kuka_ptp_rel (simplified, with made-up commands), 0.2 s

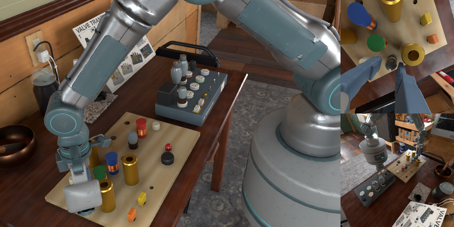R joints -46 47 95 0 39 -11, 440 423 83, 0 -1 -100, -85 53 0, 39. Torso joints 184. Camera -32 693 696, 48 -64 -59, -80 -60 0

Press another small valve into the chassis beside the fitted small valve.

PTP_REL {A1 0.02, A2 1.26, A3 0.12, A4 -0.01, A5 -1.39, A6 -0.01}
